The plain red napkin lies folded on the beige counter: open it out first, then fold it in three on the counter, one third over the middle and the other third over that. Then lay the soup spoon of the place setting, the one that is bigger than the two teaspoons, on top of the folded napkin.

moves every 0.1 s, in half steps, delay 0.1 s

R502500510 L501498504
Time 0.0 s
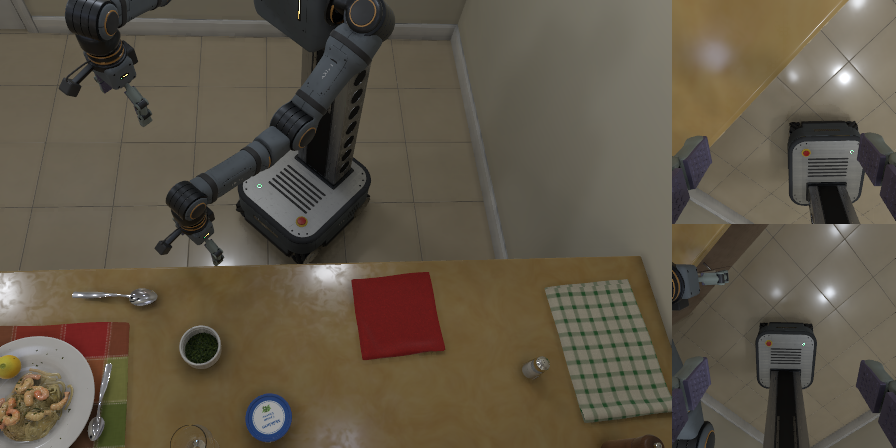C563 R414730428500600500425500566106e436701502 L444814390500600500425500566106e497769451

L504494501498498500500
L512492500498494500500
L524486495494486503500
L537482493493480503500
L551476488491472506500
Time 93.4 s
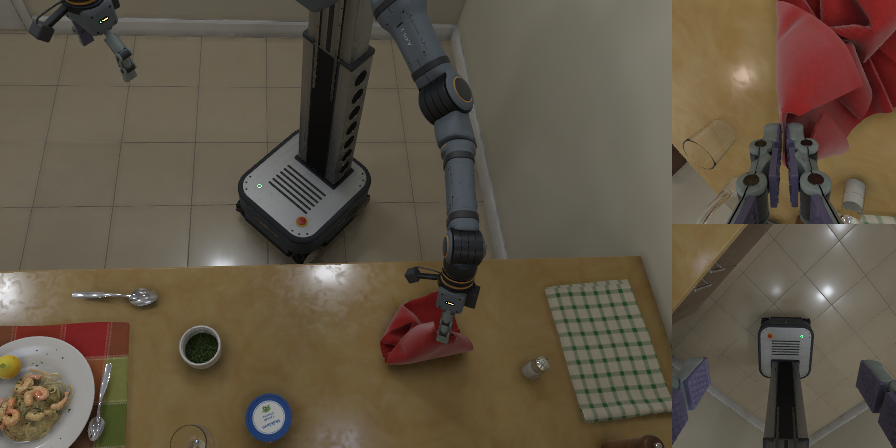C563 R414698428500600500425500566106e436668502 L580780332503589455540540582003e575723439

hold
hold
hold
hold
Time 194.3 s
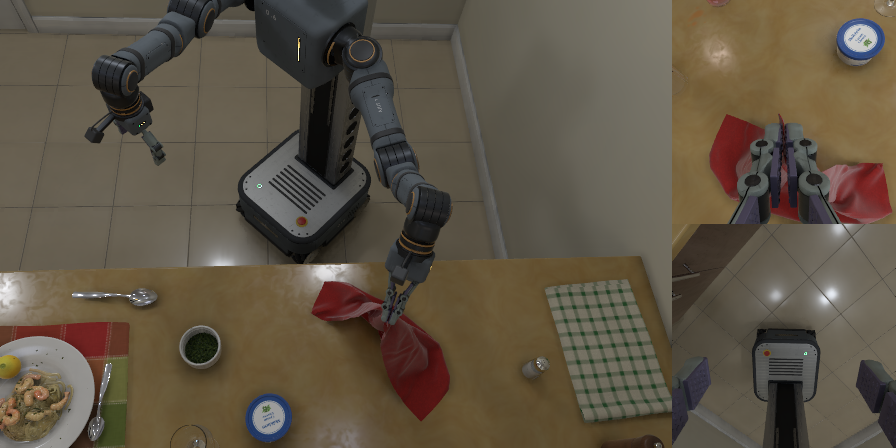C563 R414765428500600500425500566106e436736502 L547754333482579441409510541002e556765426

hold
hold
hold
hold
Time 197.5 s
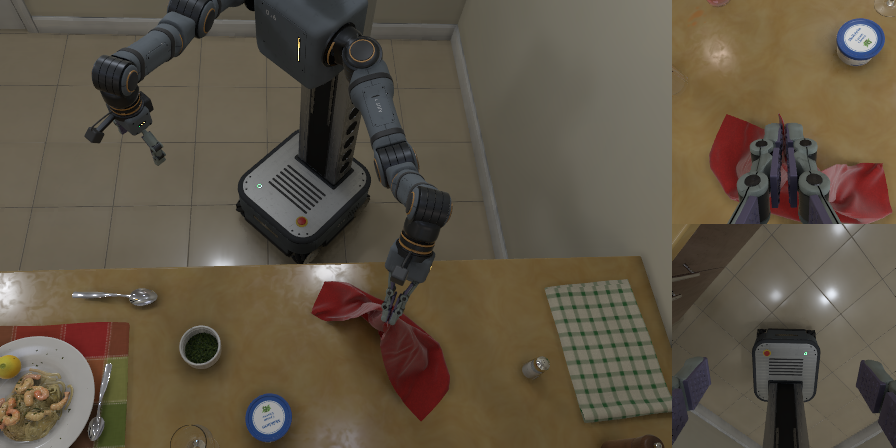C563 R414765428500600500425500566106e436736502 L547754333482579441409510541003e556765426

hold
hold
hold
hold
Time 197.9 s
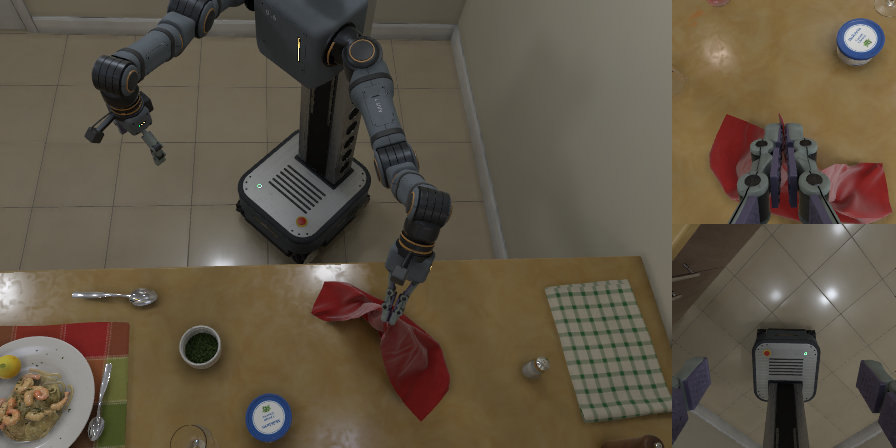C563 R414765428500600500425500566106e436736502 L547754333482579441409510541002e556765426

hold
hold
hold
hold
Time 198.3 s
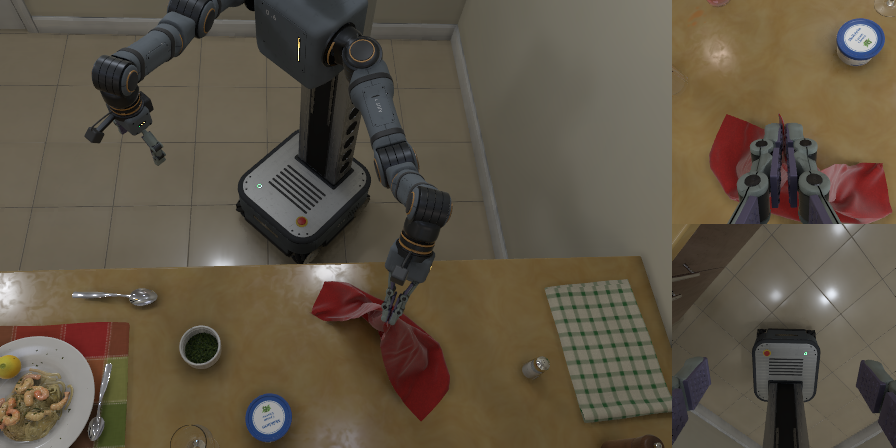C563 R414765428500600500425500566106e436736502 L547754333482579441409510541003e556765426

hold
hold
hold
hold
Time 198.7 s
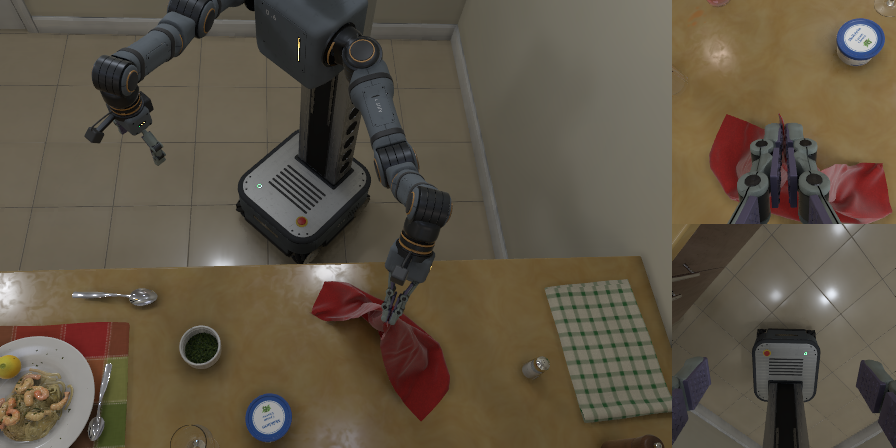C563 R414765428500600500425500566106e436736502 L547754333482579441409510541002e556765426

hold
hold
hold
hold
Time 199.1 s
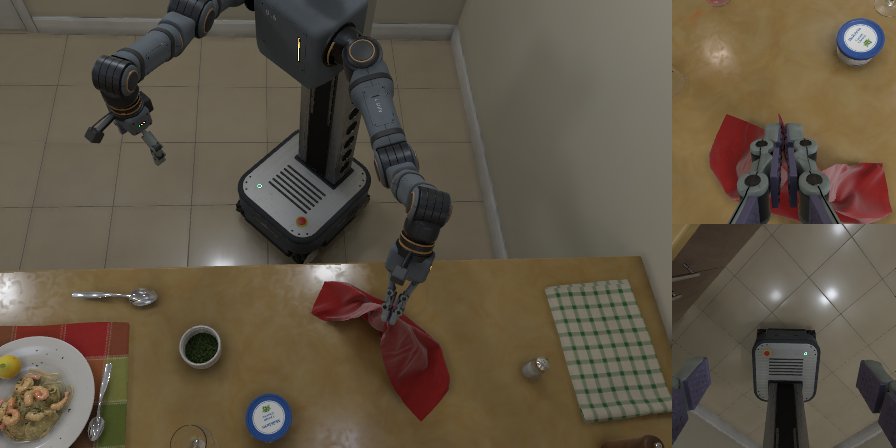C563 R414765428500600500425500566106e436736502 L547754333482579441409510541003e556765426

hold
hold
hold
hold
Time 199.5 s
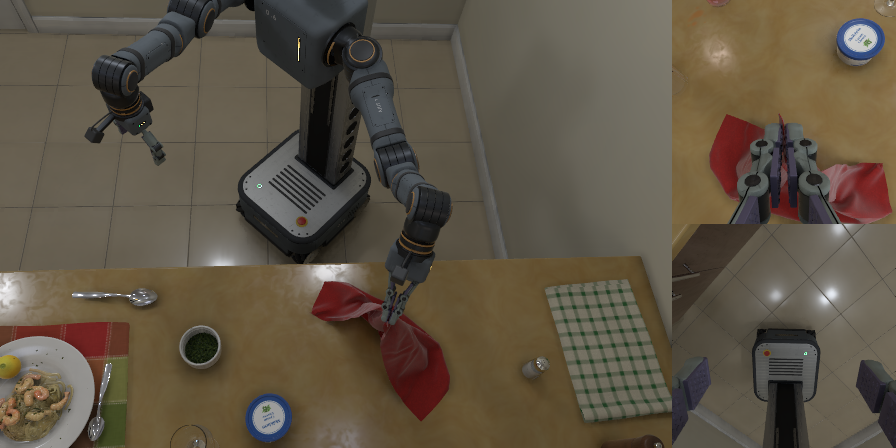C563 R414765428500600500425500566106e436736502 L547754333482579441409510541002e556765426

hold
hold
hold
hold
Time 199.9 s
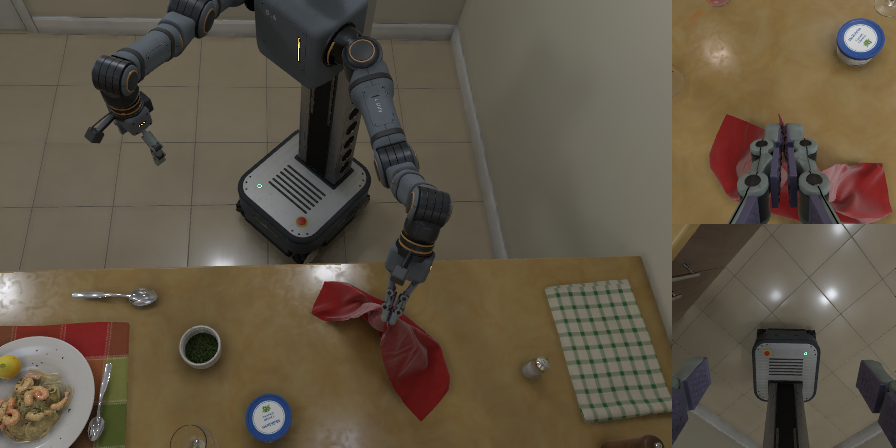C563 R414765428500600500425500566106e436736502 L547754333482579441409510541003e556765426

hold
hold
hold
hold
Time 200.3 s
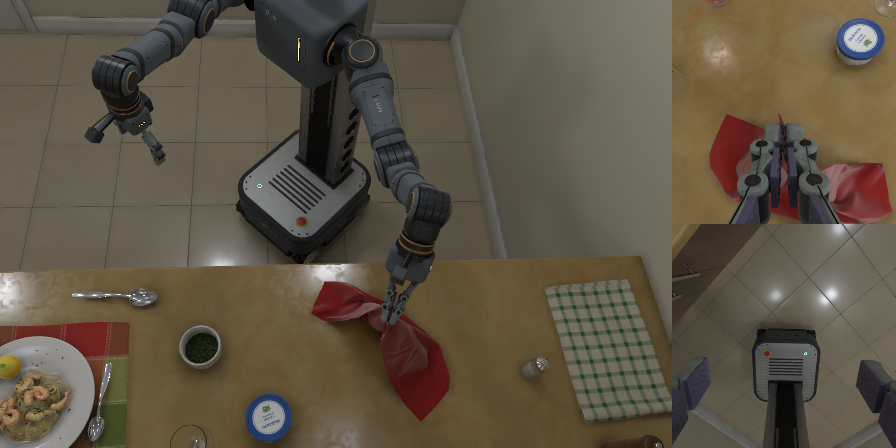C563 R414765428500600500425500566106e436736502 L547754333482579441409510541002e556765426

hold
hold
hold
hold
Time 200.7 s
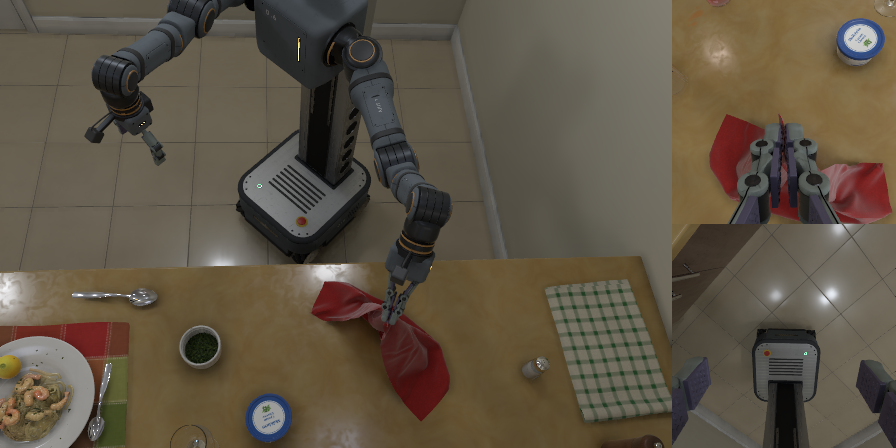C563 R414765428500600500425500566106e436736502 L547754333482579441409510541003e556765426

hold
hold
hold
hold
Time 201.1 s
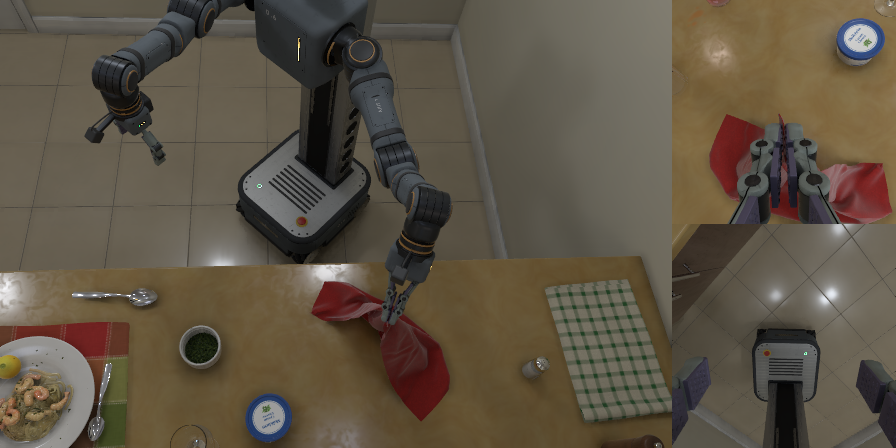C563 R414765428500600500425500566106e436736502 L547754333482579441409510541002e556765426

hold
hold
hold
hold
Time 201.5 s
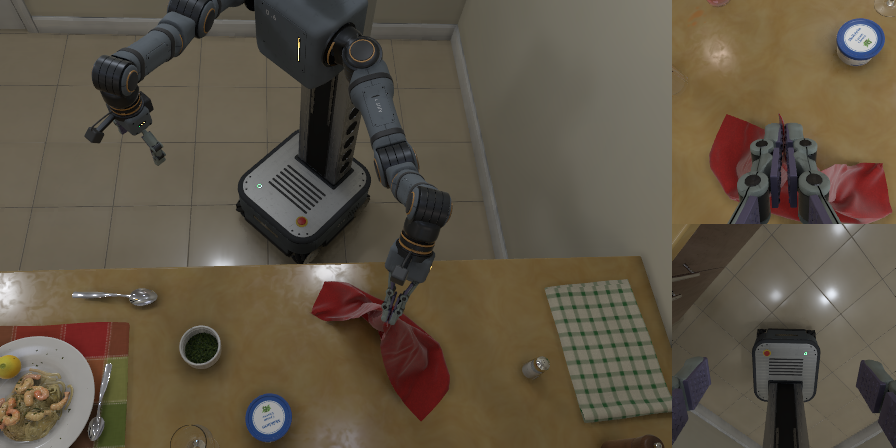C563 R414765428500600500425500566106e436736502 L547754333482579441409510541003e556765426

hold
hold
hold
hold
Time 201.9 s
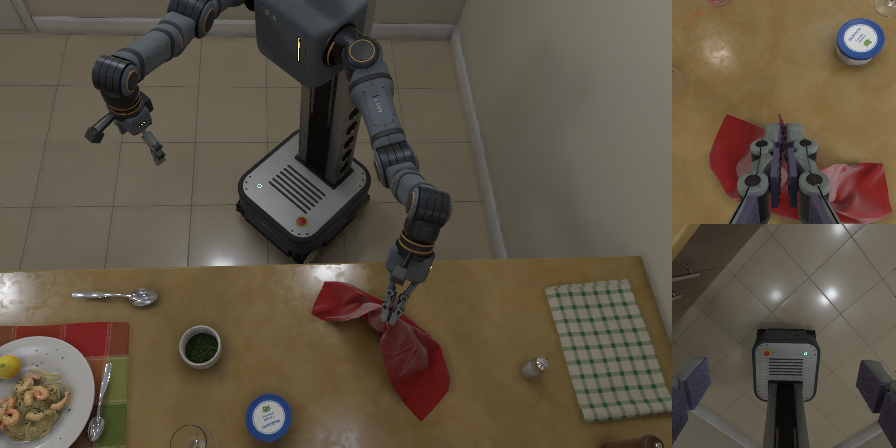C563 R414765428500600500425500566106e436736502 L547754333482579441409510541002e556765426

hold
hold
hold
L496500499498500498500
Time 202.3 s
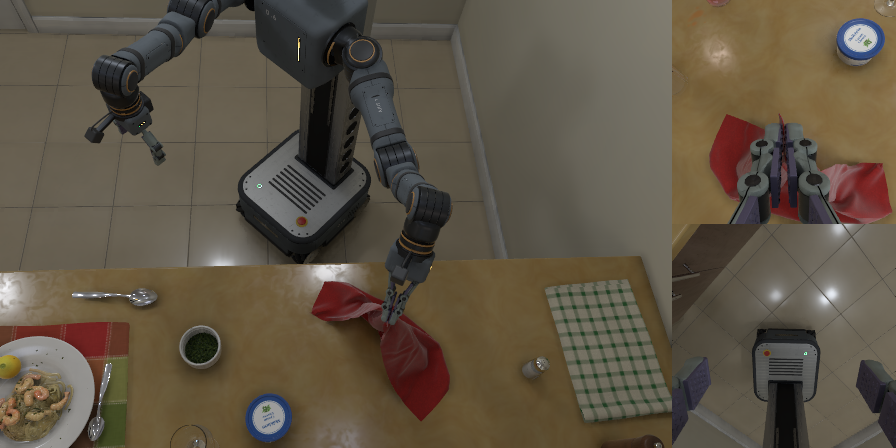C563 R414765428500600500425500566106e436736502 L547754333482579441409510541002e556765426

L491504494
L485512485495502497500
L477518476495502497500
L474524468493502495500
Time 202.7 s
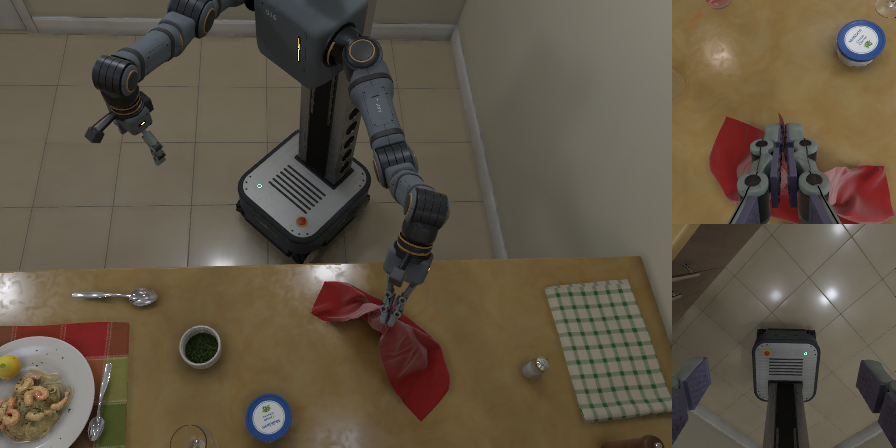C563 R414765428500600500425500566106e436736502 L546755332483579441409511541002e555766425

L468530463493502495500
L464534462491502496500
L464538462491502496500
L465538464491502496500
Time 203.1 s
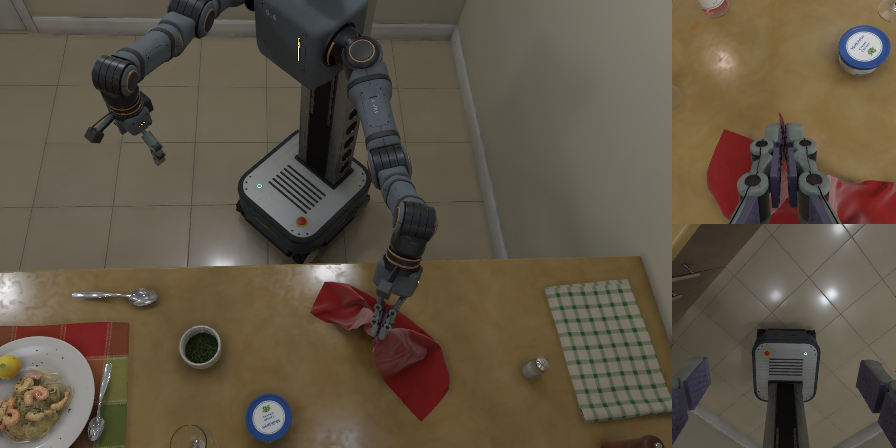C563 R414766428500600500425500566106e436736502 L542760326484577439410514542002e552767425

L467540466491502496500
L469542467491502496500
L470546469491502496500
L472548471491500496500
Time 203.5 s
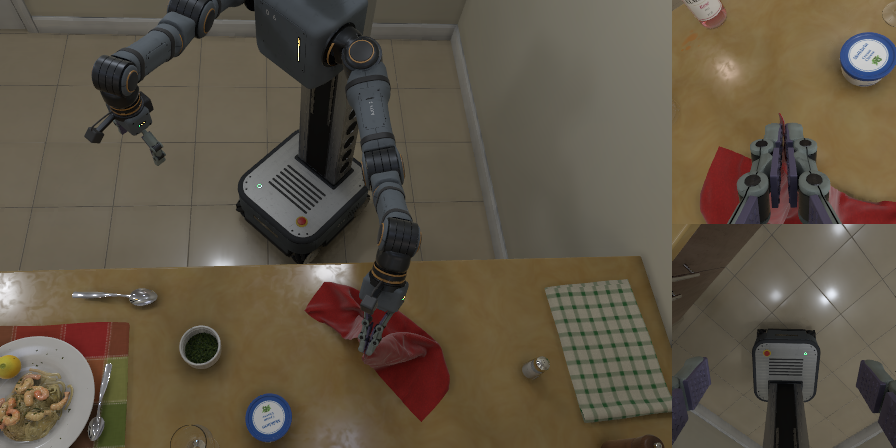C563 R414765428500600500425500566106e436736502 L537766320485575436411518542002e549769424

L472550473493500495500
L471552475493500495500
L471556477493500495500
L473556479491500496500
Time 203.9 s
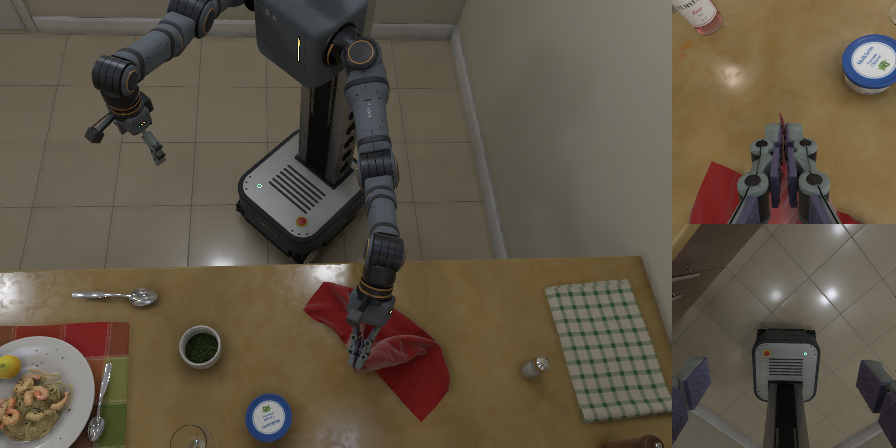C563 R414765428500600500425500566106e436736502 L533774315486573433412522542002e546772424

L475558478493500495500
L478556480493500495500
L478556480493502495500
L476556482493502495500
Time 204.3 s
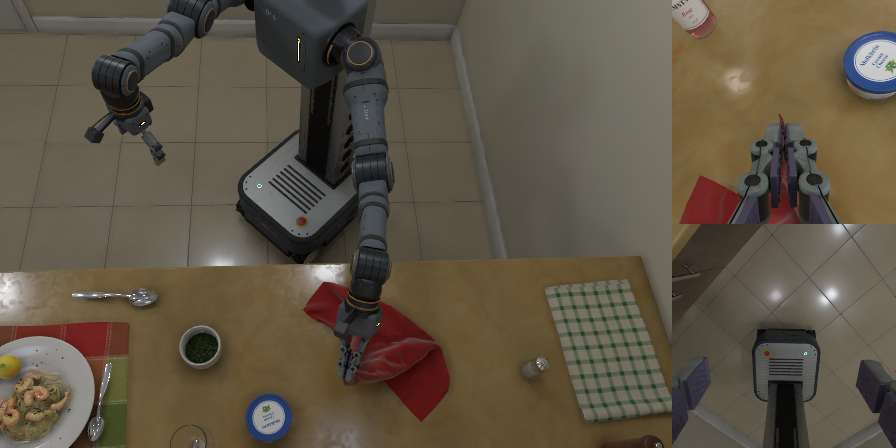C563 R414765428500600500425500566106e436736502 L529783311488571430412525541003e544776425

L477556484493502495500
L479558486493500495500
L481558485493500495500
L483562487495500495500
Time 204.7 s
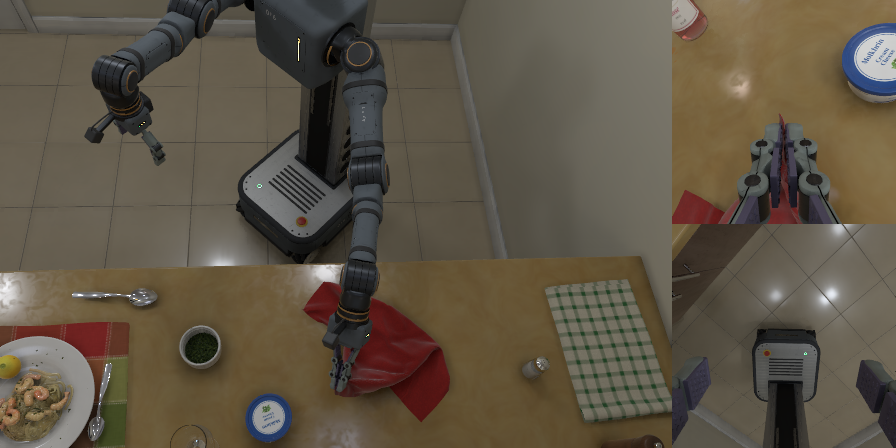C563 R414765428500600500425500566106e436736502 L525792308489569428413529541002e542779425

L483560487495500495500
L486556489495500495500
L486548490
L491538494495500497500
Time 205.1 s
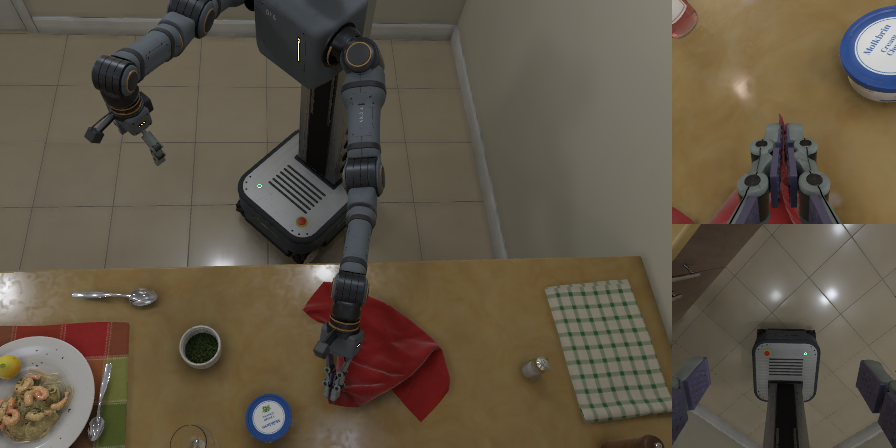C563 R414765428500600500425500566106e436736502 L523802305491567427414532540003e539781426

L493528497
hold
hold
hold
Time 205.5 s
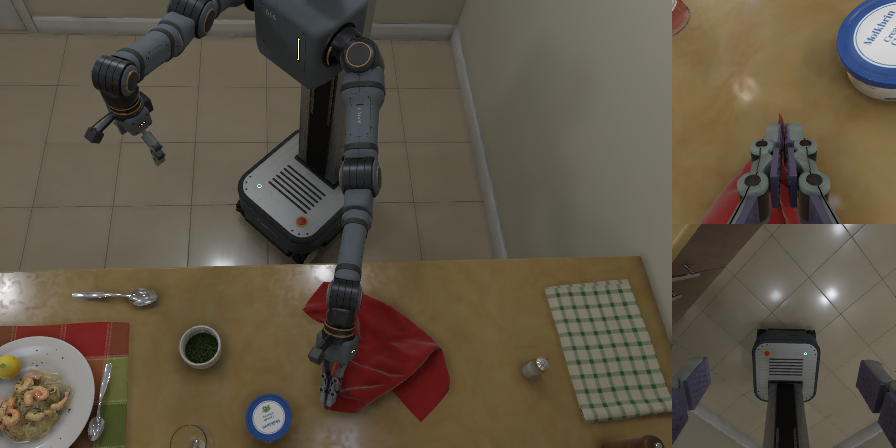C563 R414765428500600500425500566106e436736502 L521807303492566425415534540002e538782426

hold
hold
hold
hold
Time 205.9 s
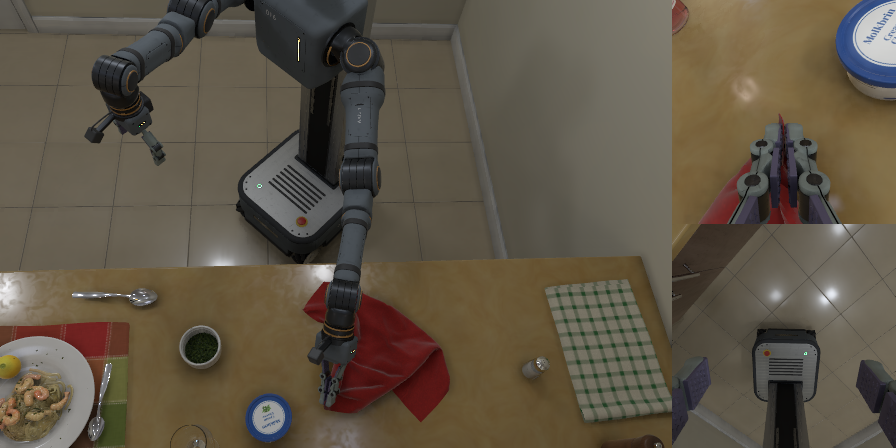C563 R414765428500600500425500566106e436736502 L521808303492566425415534539003e538782426

hold
hold
hold
hold
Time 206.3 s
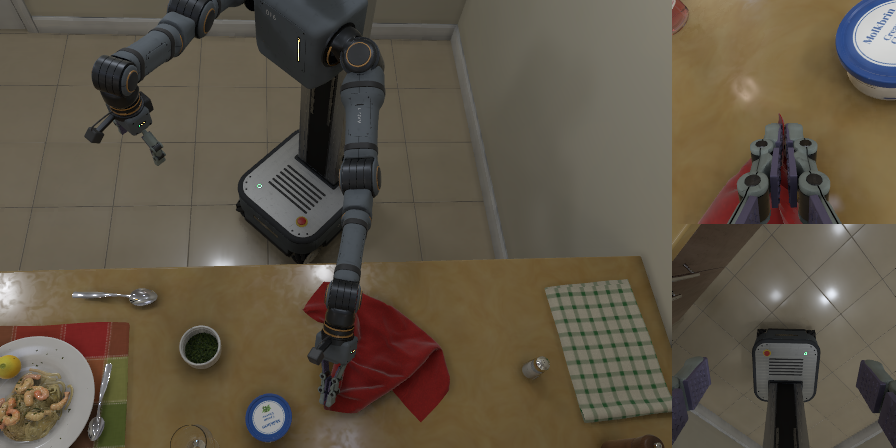C563 R414765428500600500425500566106e436736502 L521808303492566425415534539002e538782426

hold
hold
hold
hold
